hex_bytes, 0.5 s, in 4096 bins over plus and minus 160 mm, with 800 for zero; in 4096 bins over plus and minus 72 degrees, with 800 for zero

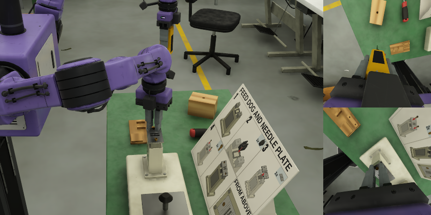R -8 627 934, 1 100 0, 94 -1 -35, 15. L 30 518 1327, 0 100 1, -32 0 -95, 46. Base. Camera 812, 1 52 86, 100 -2 0

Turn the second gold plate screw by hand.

8058038038008007FAE6D8008008008008008009C6800800800
